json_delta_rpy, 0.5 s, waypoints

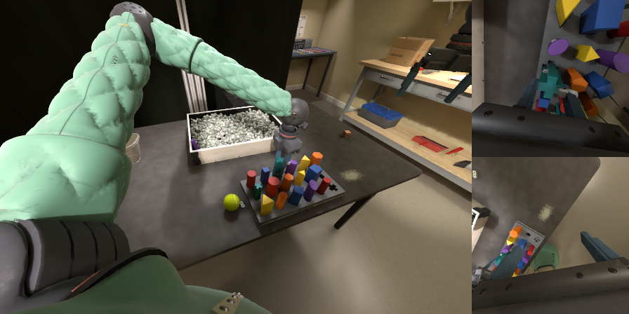R 835 -304 399, 0 0 -100, 0 -100 0, 110. L 644 56 147, 0 0 -100, -72 -69 1, 44. Base. Head 24 42. Camera 141 33 594, 67 30 -68, 41 -91 -1

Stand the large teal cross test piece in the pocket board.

{"right": {"position": {"x": -0.6, "y": -1.0, "z": 0.2}}, "left": {"position": {"x": -0.3, "y": -0.3, "z": -3.3}, "rotation": {"roll": 0.1, "pitch": -0.1, "yaw": 0.0}, "grip": 0.30}}
